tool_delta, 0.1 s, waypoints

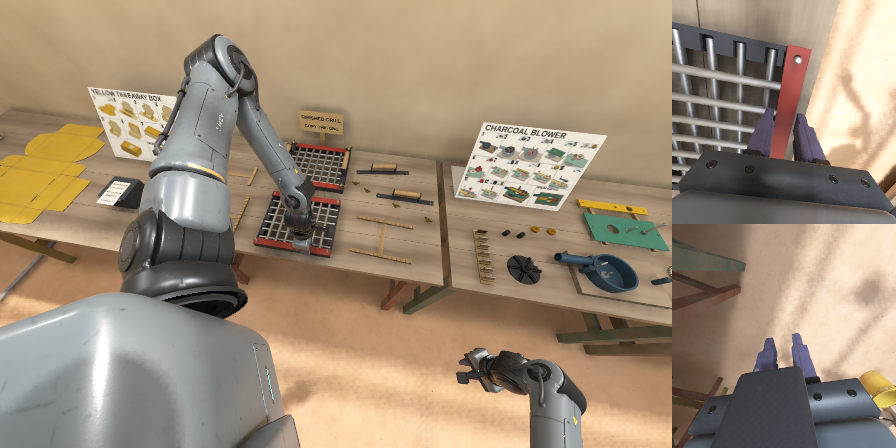R 414 835 -39, 0 100 0, 37 -1 -93, 24. L -104 749 331, 0 100 0, -18 0 -98, 29. Base. Head 68 60. Camera 1615, 0 87 50, 100 0 0

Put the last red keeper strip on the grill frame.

R500500501500500500500 L500500500500499500506 B500500500 E499500
